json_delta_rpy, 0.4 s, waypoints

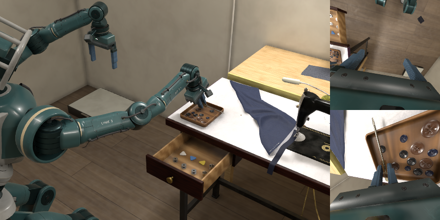R 725 -360 141, 44 -3 -90, -90 0 -44, 14. L 479 -40 344, 0 0 -100, 0 100 0, 110. Camera -511 -1137 1045, 66 52 -54, 61 -79 -1

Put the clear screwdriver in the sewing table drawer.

{"right": {"position": {"x": -5.0, "y": 0.4, "z": 20.0}, "grip": 0.00}}
